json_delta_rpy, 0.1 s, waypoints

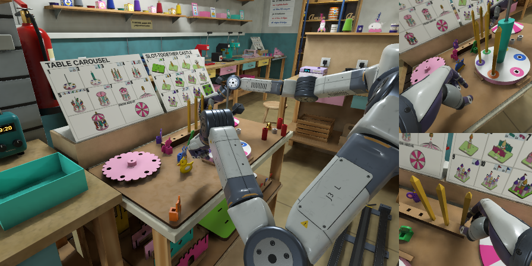R 783 -130 85, 0 47 -88, 100 -1 0, 0, tips 15 35 124, 16 56 125, 6 44 71, -10 40 64, -21 39 57. L 504 188 88, -6 -36 -93, -98 18 0, 11, tips 15 -28 125, 15 -65 126, 6 -43 74, -10 -40 66, -22 -39 59. Base. Camera 106 754 471, 57 -72 -39, -78 -62 0

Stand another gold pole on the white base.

{"right": {"position": {"x": -1.4, "y": 0.2, "z": 24.0}, "rotation": {"roll": 0.3, "pitch": -0.4, "yaw": 0.0}, "thumb": {"thumb_x": 0.9, "thumb_y": 8.5, "thumb_z": -2.5}, "index": {"index_x": 1.8, "index_y": -7.6, "index_z": -2.7}, "middle": {"middle_x": 0.0, "middle_y": 0.0, "middle_z": -2.4}, "ring": {"ring_x": 0.0, "ring_y": 0.1, "ring_z": -2.3}, "little": {"little_x": 0.9, "little_y": 0.0, "little_z": -2.2}}, "left": {"position": {"x": -0.1, "y": 0.0, "z": 0.1}, "grip": 0.12, "thumb": {"thumb_x": -0.1, "thumb_y": -0.1, "thumb_z": 0.0}, "index": {"index_x": -0.2, "index_y": 0.3, "index_z": 0.0}, "middle": {"middle_x": -0.1, "middle_y": -0.1, "middle_z": 0.2}, "ring": {"ring_x": -0.1, "ring_y": -0.1, "ring_z": 0.2}, "little": {"little_x": 0.2, "little_y": 0.1, "little_z": 0.0}}, "base": {"forward": 0.2, "left": -0.3, "turn_left": 0.0}}
